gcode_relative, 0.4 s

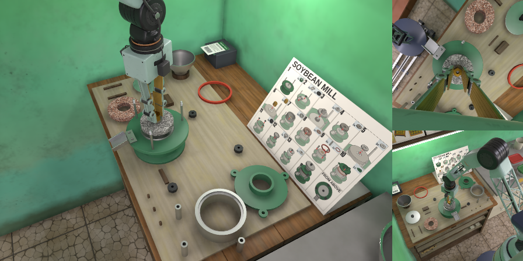R 668 251 166, 0 0 -100, 85 52 0, 27. Base. Camera 463 -462 835, 31 62 -72, 90 -44 0

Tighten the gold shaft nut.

G91 G1 X-0.6 Y-0.3 Z-0.1 A0.0 B0.0 C-35.4 S13.4
